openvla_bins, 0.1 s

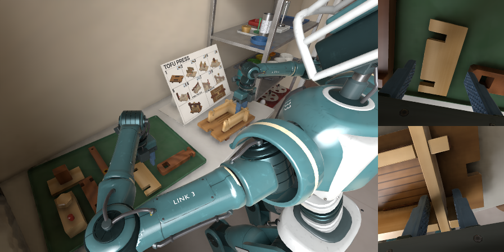R 250 -73 965, -3 76 64, 75 -41 53, 34. L -165 145 695, -3 76 65, 77 -39 50, 74. Base. Camera 1448, 3 -76 -64

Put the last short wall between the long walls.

128 124 124 128 128 128 79 128 129 129 128 128 128 171 128 128 128
